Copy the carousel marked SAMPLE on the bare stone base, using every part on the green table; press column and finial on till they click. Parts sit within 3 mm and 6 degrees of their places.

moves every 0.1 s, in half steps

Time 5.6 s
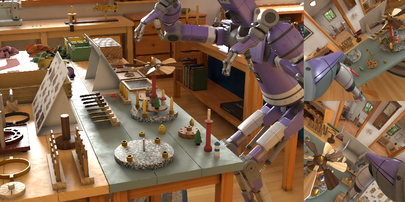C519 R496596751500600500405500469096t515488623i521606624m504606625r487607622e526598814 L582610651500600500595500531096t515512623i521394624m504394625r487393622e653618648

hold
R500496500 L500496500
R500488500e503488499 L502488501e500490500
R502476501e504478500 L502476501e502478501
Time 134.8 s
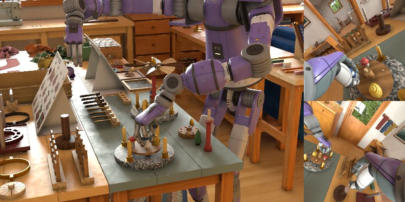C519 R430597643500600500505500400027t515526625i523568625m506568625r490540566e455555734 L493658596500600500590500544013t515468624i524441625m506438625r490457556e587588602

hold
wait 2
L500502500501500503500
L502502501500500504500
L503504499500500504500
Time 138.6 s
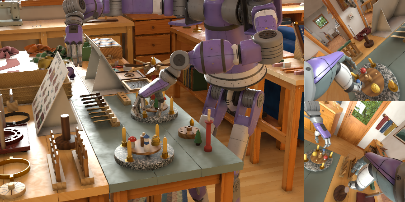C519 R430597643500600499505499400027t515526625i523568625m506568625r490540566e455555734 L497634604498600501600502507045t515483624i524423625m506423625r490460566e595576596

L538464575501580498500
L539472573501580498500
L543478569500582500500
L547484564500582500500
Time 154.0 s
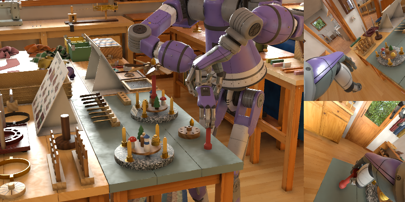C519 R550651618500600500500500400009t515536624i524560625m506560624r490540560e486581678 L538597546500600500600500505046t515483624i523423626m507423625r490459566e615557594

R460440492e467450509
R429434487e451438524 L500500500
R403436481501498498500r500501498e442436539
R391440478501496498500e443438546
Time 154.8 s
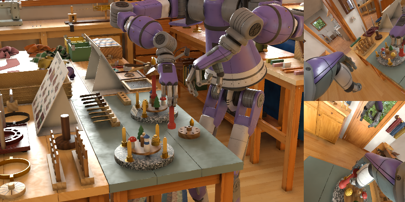C519 R513626610500600500504500400009t515536624i524560625m506560624r490543556e467559693 L538597546500600500600500505046t515483624i523423626m507423625r490459566e615557594

R384466479e480468535
R402492483e487486523
R426516488e494504513
R460534495
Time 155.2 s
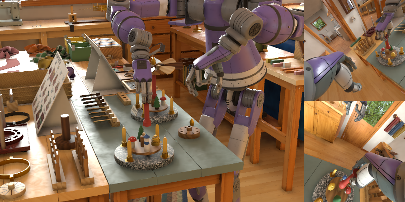C519 R492624607500600500505500400009t515536624i524560625m506560624r490543556e464556699 L538597546500600500600500505046t515483624i523423626m507423625r490459566e615557594

R486530498
R500524500
hold
hold
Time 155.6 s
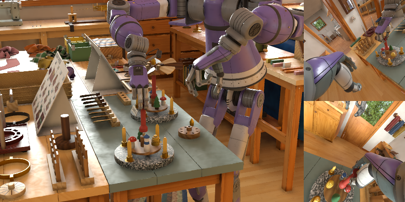C519 R490628606500600500505500400009t515536624i524560625m506560624r490543556e464559698 L538597546500600500600500505046t515483624i523423626m507423625r490459566e615557594

R500500500
hold
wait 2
R501502503497498501500
R500504504494498499500t500514495
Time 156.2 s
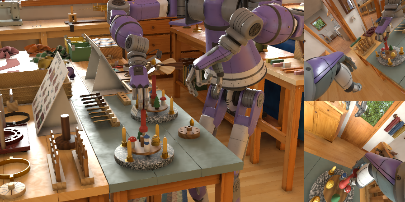C519 R491628607500600499506499400009t515536624i524560625m506560624r490543556e464559699 L538597546500600500600500505046t515483624i523423626m507423625r490459566e615557594

R498506504492500498500
R499506502
R500506500
R500504500
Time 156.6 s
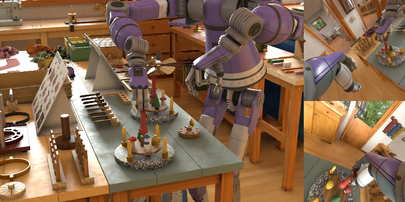C519 R490630607501600496506496400009t515536624i524560625m505560625r490543556e463561700 L538597546500600500600500505046t515483624i523423626m507423625r490459566e615557594

R500506500
R500506500
R500506500
R500506500
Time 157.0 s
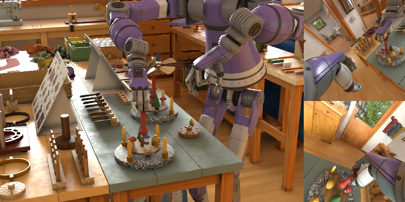C519 R490631607501600496506496400009t515536624i524560625m505560625r490543556e463561700 L538597546500600500600500505046t515483624i523423626m507423625r490459566e615557594

R500506500
R500506500
R500506500
R500506500
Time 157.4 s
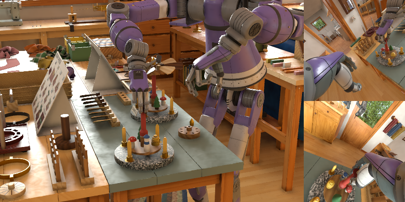C519 R490632607501600496506496400009t515536624i524560625m505560625r490543556e464562700 L538597546500600500600500505046t515483624i523423626m507423625r490459566e615557594

R500504500
R500504500
R500506500
R500506500t500511497m501495498r500501500
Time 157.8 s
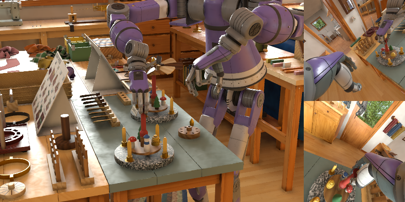C519 R491633607501600496506496400009t515536624i524560625m506560624r490543556e464563700 L538597546500600500600500505046t515483624i523423626m507423625r490459566e615557594

R500508500t500509497i499493498m501496498
Rt500511496i498492497m501495498
Rt501514495i498491497m500495498
Rt501515495 L500500500
hold
R499502502
R499500502
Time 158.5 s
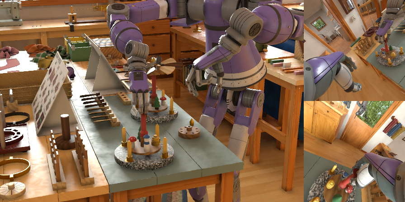C519 R491633607501600496506496400009t514535624i523560625m506560624r490544556e464563700 L538597546500600500600500505046t515483624i523423626m507423625r490459566e615557594

R499498502
R498494499
hold
R501494498500502500500
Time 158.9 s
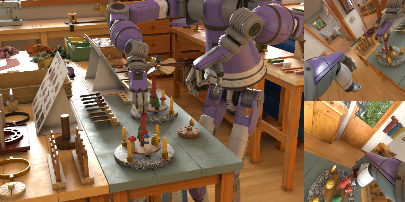C519 R490633607501600496505496400009t514536624i524560625m506560624r490544556e464563700 L538597546500600500600500505046t515483624i523423626m507423625r490459566e616557594

hold
R500498500
hold
hold
R500492500
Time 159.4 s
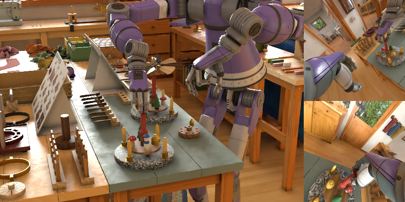C519 R490632607501600496505496400009t514536624i524560625m506560624r490544556e464563700 L538597546500600500600500505046t515483624i523423626m507423625r490459566e616557594

R500484500
R500478500
R502482501e498482499
R502488501t503514495m500494497
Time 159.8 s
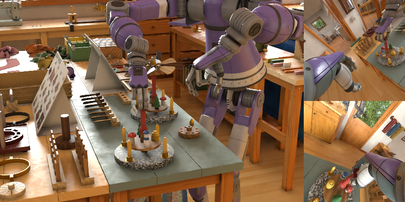C519 R490629607501600496505496400009t514536624i524560625m506560624r490544556e463560700 L538597546500600500600500505046t515483624i523423626m507423625r490459566e615557594

hold
hold
hold
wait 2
R499502502
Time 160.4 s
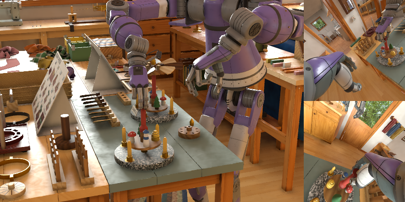C519 R490628607501600496505496400010t515535624i524560625m506560624r490544556e463559700 L538597546500600500600500505046t515483624i523423626m507423625r490459566e616557594

R498506504498500499500
R498506504
R499506502
R500504500
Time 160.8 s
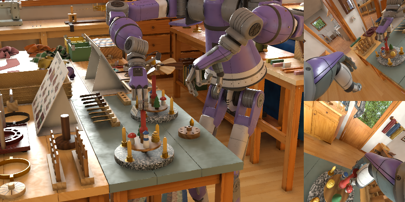C519 R490630607501600495505495400010t515535624i524560625m506560624r490544556e463560701 L538597546500600500600500505046t515483624i523423626m507423625r490459566e616557594

R500506500
R500504500
R500504500
R500504500
